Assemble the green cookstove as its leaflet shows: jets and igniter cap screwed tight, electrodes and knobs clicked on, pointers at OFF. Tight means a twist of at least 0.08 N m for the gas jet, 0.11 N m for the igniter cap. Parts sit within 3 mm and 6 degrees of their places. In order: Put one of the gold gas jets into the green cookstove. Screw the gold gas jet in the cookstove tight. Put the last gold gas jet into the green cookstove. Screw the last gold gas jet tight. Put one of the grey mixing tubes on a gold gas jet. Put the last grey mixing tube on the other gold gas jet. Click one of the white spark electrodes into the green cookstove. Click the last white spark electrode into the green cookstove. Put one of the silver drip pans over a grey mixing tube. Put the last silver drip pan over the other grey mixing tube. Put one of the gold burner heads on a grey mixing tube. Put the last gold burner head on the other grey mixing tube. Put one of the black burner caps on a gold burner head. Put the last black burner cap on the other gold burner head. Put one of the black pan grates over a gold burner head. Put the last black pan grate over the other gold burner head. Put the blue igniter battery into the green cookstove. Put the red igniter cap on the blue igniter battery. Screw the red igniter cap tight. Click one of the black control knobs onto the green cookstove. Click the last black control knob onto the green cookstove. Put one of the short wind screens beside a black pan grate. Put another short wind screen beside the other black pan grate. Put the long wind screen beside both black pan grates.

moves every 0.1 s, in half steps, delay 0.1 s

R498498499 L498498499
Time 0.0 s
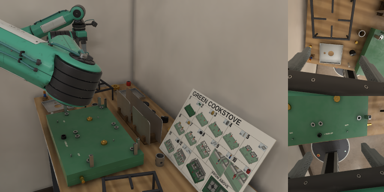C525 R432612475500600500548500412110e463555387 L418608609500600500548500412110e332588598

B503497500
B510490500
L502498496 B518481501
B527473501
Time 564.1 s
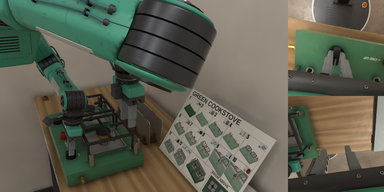C525 R491602422500600500548500412040e506522334 L435661461488599494456500590013e395602545

hold
hold
hold
hold
hold
hold
hold
hold
hold
L497496503
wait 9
L497498501500500500515
hold
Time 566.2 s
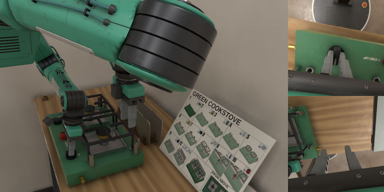C525 R491602422500600500548500412040e506522334 L435661461488599494456500590014e395602545

hold
L497498501
hold
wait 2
L497490501
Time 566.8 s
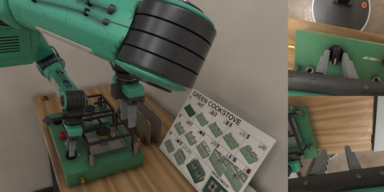C525 R491602422500600500548500412040e506522334 L435660461488599494456500590028e395602545

L497478501
L497462501
L496446500
L496436498
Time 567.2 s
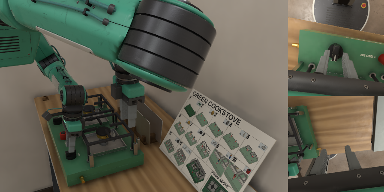C525 R491602422500600500548500412040e506522334 L435654461488599494456500590028e396601546

L499432497
L498434499
L497440501
L497464503
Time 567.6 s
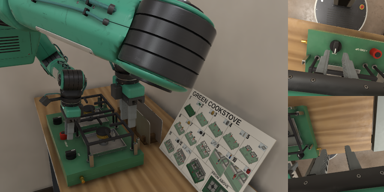C525 R491602422500600500548500412040e506522334 L435640461488599494456501590028e400600546

L497488503
hold
hold
R500500515500508500500 L502496520502492501500
R504504532500516500500 L509490541503484499500
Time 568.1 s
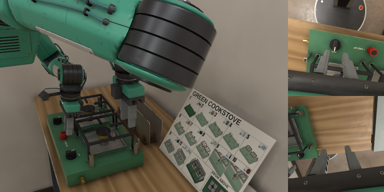C525 R491602422500600500548500412040e506522334 L435637461488599494456500590028e401600546

R505506550500522500500 L514486558502480496500
R506506561500526500500 L518484571502476496500e469488543
R509506567500530500500 L519484578503472497500
R508508569500532500500 L518484581503468497500
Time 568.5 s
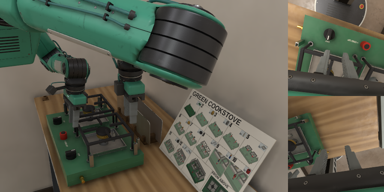C525 R493604432500600500533500406040e514525345 L438634473490599494443500582028e396597554

R508510569500532500500 L519482582504468495500
R511510572501534498500 L521482583504468495500
R513508573501534498500 L524482582503468497500
R509510571500534500500e522516575 L526484583503468497505
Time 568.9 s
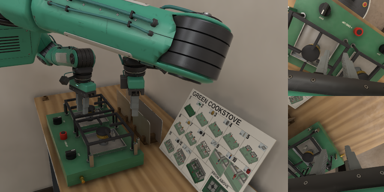C525 R495606447500600500508500400040e521530361 L443630491495600494425500566028e389593565

R507510570500534500500 L526488581503466497500
R506510568501532498490 L527494579503466499497
R507512566501532498500 L531500576503468499500
R509516567501534498500 L532504572503468499500
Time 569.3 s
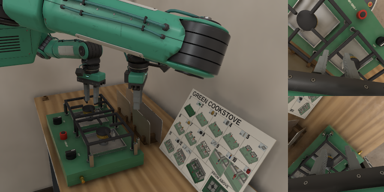C525 R498609463500600499482499402033e525534377 L449628509497600495410500544033e383587573

R507524570502534501500 L535508571503466499500
R506530572502534501500 L537508572503468499500e494494508
R504530571501532498500 L536508574503468499500
R503530571501532498500 L535508576502466501500
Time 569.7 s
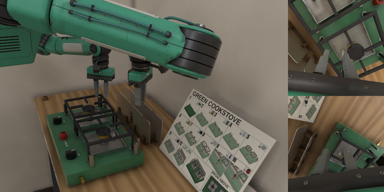C525 R500614479499600499457499410030e526540391 L458630525499600496402499521030e380585576

R503532571501534498500 L537506577503466499500
R501534568500534500500 L537506572503468499500
R503534571502534501500 L537506570503468499500
R503532569503532499500 L537506570503468499500
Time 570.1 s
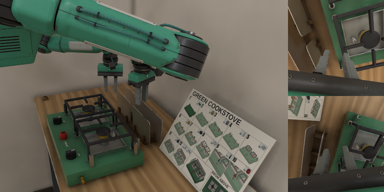C525 R501622495500600499435499424030e523547407 L466632542499600497400499495030e380583578

R503532569501532498500 L539506573504466500500
R506530568501532498500 L536506570504468500500
R505526559503528499500 L531506561503472499500
R503522549503524499500 L526504552503476499500
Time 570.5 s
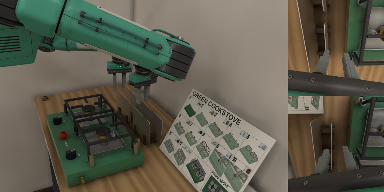C525 R502629510499600499418499442030e518553421 L475634559499600499405499470030e384582579

R500516535501518498500 L519502536503482499500
R501512524501514498500 L511500524501488498500
R502504512 L504498510500494500500
hold
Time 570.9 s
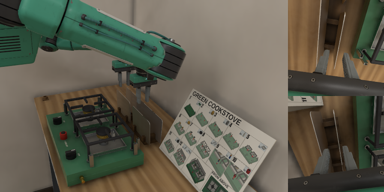C525 R503634520500600499411500455030e514556430 L479635568500600499410500457030e386581579

hold
L499498497
hold
hold
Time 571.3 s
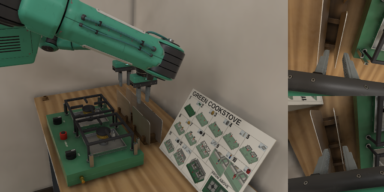C525 R503634520500600500410500456030e514556430 L479635569500600499410500456030e387581579

L500498496
R500498496
hold
R500498496
L502498496
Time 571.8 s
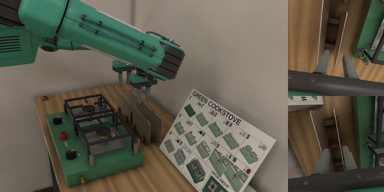C525 R503634520500600500410500456030e514556430 L479635568500600499410499456030e387581579

hold
R499502497 L499502497
R496510498 L496508494
R494520498 L495516491
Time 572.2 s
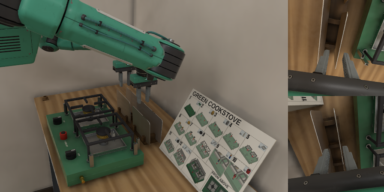C525 R503634520500600500410500456030e514557430 L480635568500600499410500456030e387581579

R493526495 L495522491
R493530495 L495528491
R494534498502500501500 L495532491503500499500
R494534498 L494532493
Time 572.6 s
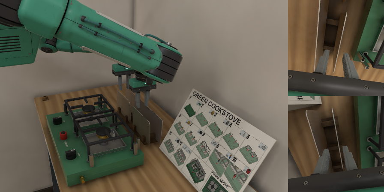C525 R502640520500600499410500456030e512559431 L479640567500600499410499456030e386583577

R495534496 L497530497
R497536497 L497532497
R499534497 L499534497
R499532497 L498532499
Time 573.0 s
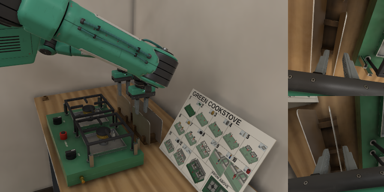C525 R501648520500600500410500456030e509563432 L478648566500600500410500456030e386585575

R498530495 L499526497
R497522497 L500518496
R499514497 L500512496
R499508497 L499508497
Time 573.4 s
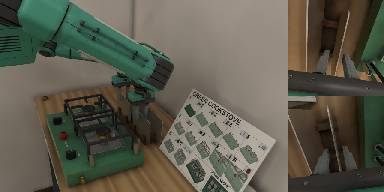C525 R501655520500600500410500456030e507566433 L478654566500600500410500456030e386586574

hold
hold
hold
hold
R501498498500500500470 L499496497500500500470
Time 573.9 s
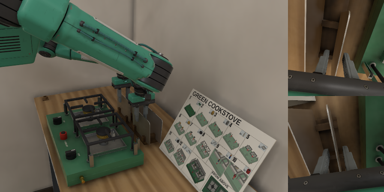C525 R501656520500600500410500456030e506567433 L478656566500600500410500456030e386587573

hold
hold
hold
L499498497
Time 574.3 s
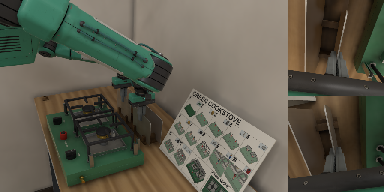C525 R501656520500600500410500456002e506567433 L478656566500600500410500456002e386587573

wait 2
R499484497 L499484497
R499468497 L501466498
R501454498 L501452498
R501444498 L498444495
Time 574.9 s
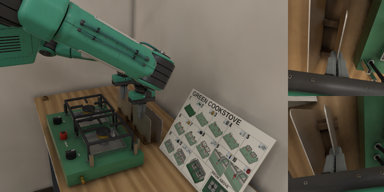C525 R501652520500600500410500456002e508565432 L479651567500600500410500456002e386586574

R499438497 L498438495
R499436497 L497434497
R499434497 L499432497
R498434495 L500434496
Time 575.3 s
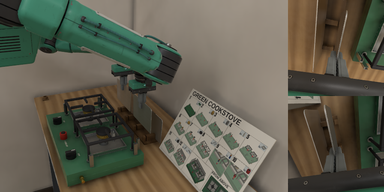C525 R502639520500600500410500456002e512560430 L478638566500600500410500456002e385583578

R500432496 L498434495
R502432494 L495434496
R497434492 L495436496
R494440489500498500500 L492442494500498500500
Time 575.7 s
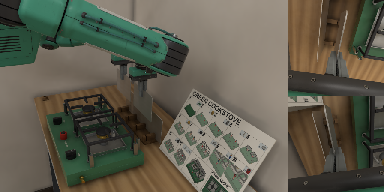C525 R502624519500600500410500456002e516553429 L478624566500600500410500456002e386579581

R490458478500488500500 L483460495500486500500
R485476468500476500500 L476478494500476500500
R482490460500470500500 L471490492500470500500
R482496455500470500500 L467496490500470500500e478516491
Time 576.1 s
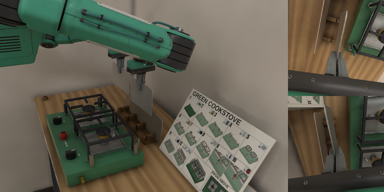C525 R499617514500600500417500445002e519548425 L474616565500600500417501445002e384578582

R482498455499470502500 L466498492500470500500e475514492
R484496456499470502500 L464498493500470500500e474498504
R483498458500472500500 L464498493500470500500e474486515
R481500457500470500500 L465498491500470500500e475492509
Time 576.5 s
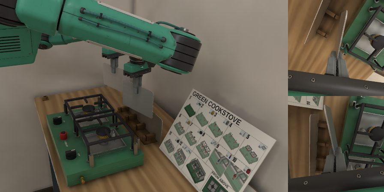C525 R496616505499600500431500427002e522547418 L467616564500600500432501427002e377579582

R482498455500470500500 L465496491500470500500
R481498453500470500500 L463496491499468502500
R479498452500470500500 L465498491499468502500
R481498453500470500500 L465498491500470500500
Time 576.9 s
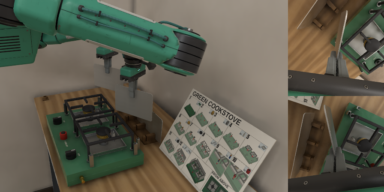C525 R492617496500600500450500413002e523546411 L459616563500600500451500413002e370579583

R480496455498470499500 L465498491500472500500
R482496455498470499500 L465498491500472500500e473492506
R481498457500470500500 L464498493500470500500e472480514
R482500455500470500500 L464496493500470500500e472484510
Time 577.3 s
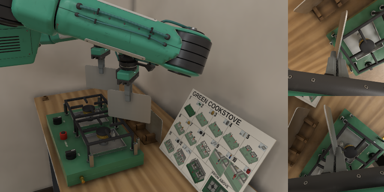C525 R488616486500600500471500404002e525544404 L451616562500600500472500404002e363579583

R482498455500468500500 L465496491500470500500
R482498455500470500500 L465498491500470500500
R482498455500470500500 L465498491500470500500
R481498457499470502500 L465498491500470500500
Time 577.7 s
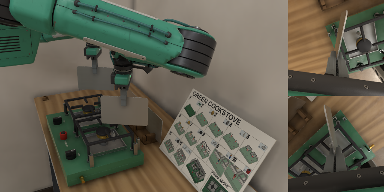C525 R484617477500600500495500400002e525542397 L444616560500600500495500400002e355577583

R482498455499470502500 L465498491502470501500
R480498455500470500500 L465496491501470503500
R481500453500470500500 L463496491499470502500
R482500455500470500500 L462498492500470500500
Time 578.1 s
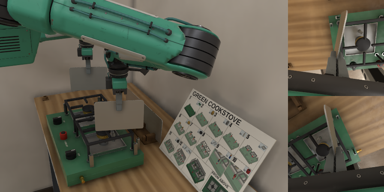C525 R480617467500600500519500402002e526540390 L436616559500600500519500402002e348576582

R483500458498470499500 L466500494500470500500
R484504461498472499500 L470504494500472500500
R488516467500478500500 L474518495500478500500
R490528476500486500500 L480532496500486500500
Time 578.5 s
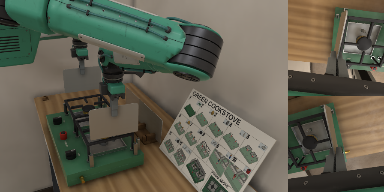C525 R477618459500600500540500408002e525538384 L429617558500600500540500408002e340575580

R493538486e496512498 L488540497
R498538495500498500500 L494540498500498500500
R501532498 L497532497
R498524499 L497522497
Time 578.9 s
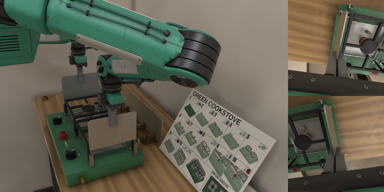C525 R476626457500600500544500410002e524541383 L427626558499600500544500410002e336576577

L499508497
hold
R499498497
hold
hold
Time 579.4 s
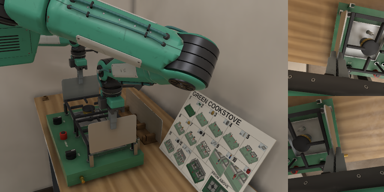C525 R476629457500600500544500410002e524543383 L427629558500600500544500410002e336577577

hold
R498498499
R498500499 L501500498
R498502499 L501502498
R499504497 L500502500
R499504497 L498502499
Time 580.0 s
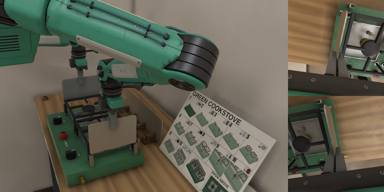C525 R476629457500600500544500410002e524543384 L427629558500600500544500410002e336577576

R499504497 L499504497
R498504499 L499504497
R498504499 L499502497
L499502497
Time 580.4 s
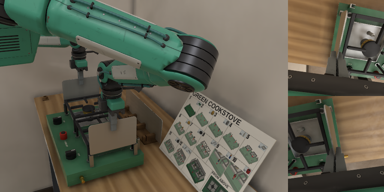C525 R476630457500600500544500410002e523544384 L427630558500600500544500410002e336577576

R499502497 L499502497
R499504497 L499502497
R499504497 L499502497
R498502499 L499502497
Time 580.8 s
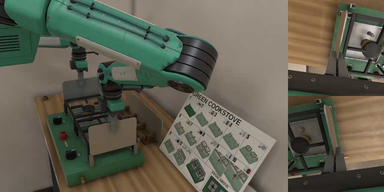C525 R476631457500600500544500410002e523545384 L427631558500600500544500410002e336578576

R499504497 L499504497
R499506497 L496506498
R499506497 L496506498
R499506497 L497506497
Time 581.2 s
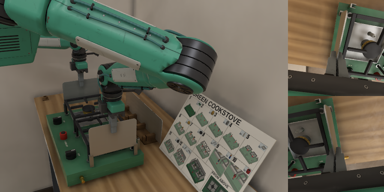C525 R476633457500600500544500410002e523545384 L427633558500600500544500410002e336578575

R499508497 L499508497
R499510497 L499510497
R499510497 L499508497
R499510497 L499508497
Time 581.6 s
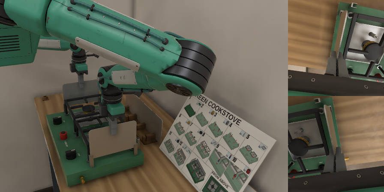C525 R476635457500600500544500410002e523546384 L427635558500600500544500410002e336578575

R498508499 L499508497
R498508499 L499508497
R498510499 L499508497
R499510497 L499508497
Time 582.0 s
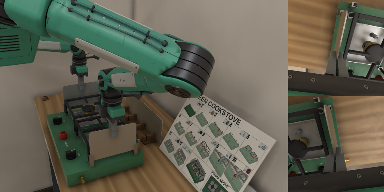C525 R476637457500600500544500410002e522548385 L427637558499600500544500410002e336579574

R499510497 L499508497
R499510497 L499508497
R499508497 L499508497
R499508497 L499508497
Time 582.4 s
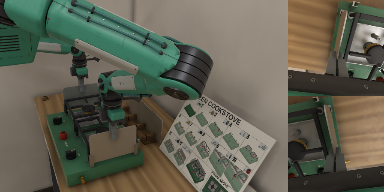C525 R476640457500600500544500410002e522549385 L427640558499600500544500410002e336580574

R499506497 L499506497
R499504497 L499504497
R499504497 L499504497
R499504497 L499502497
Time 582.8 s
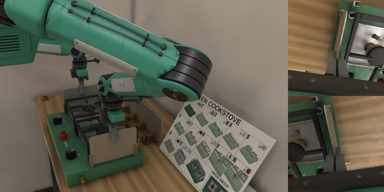C525 R476642457500600500544500410002e521550385 L427642558499600500544500410002e336580573

R499502497 L499502497
R499502497 L499502497
R499502497 L499502497
R499496497 L499498497
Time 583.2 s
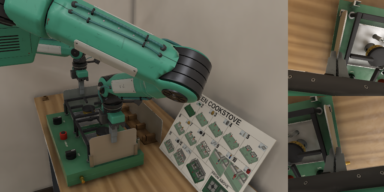C525 R476643457500600500544500410002e521551385 L427643558500600500544500410002e336581573

hold
hold
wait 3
R498500499
R498502499
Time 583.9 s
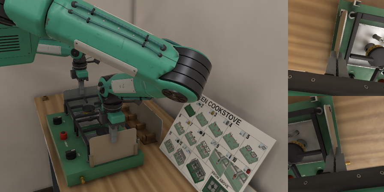C525 R476643457500600500544500410002e521551385 L427643558500600500544500410002e336581573

R499502497 L498500499
R499502497
hold
L499500497
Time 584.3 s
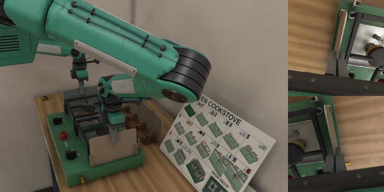C525 R476643457500600500544500410002e521551385 L427643558500600500544500410002e336580573

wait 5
L499498497
hold
hold
hold
R499502497500500500518 L498498499500500500518
R499500497
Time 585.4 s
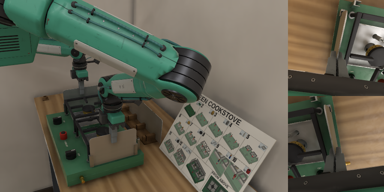C525 R476643457500600500544500410002e521551385 L427643558500600500544500410002e336581573

hold
hold
L499498497
hold
